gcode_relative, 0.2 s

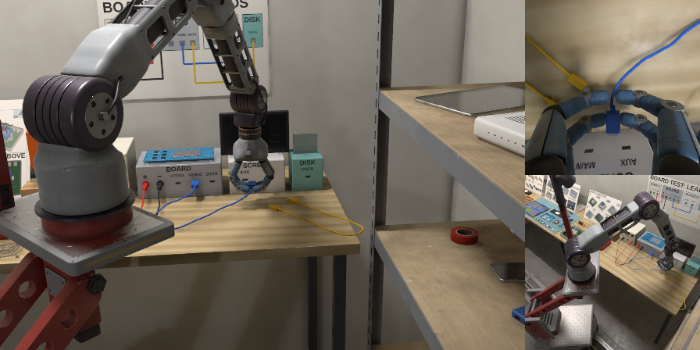R 801 164 848, 0 0 -100, -67 74 0, 6, tips 19 -11 130, 18 11 131, -18 17 133, -18 -16 133. Base. Camera -304 -957 1437, 68 66 -33, 69 -72 -3

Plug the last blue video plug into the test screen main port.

G91 G1 X33.3 Y-12.3 Z-5.3 A0.0 B0.1 C3.2 S6.6
M100 (index) 0.0 -1.0 -0.3
M100 (middle) 0.0 -2.2 -1.5
M100 (ring) 0.0 1.4 -1.5
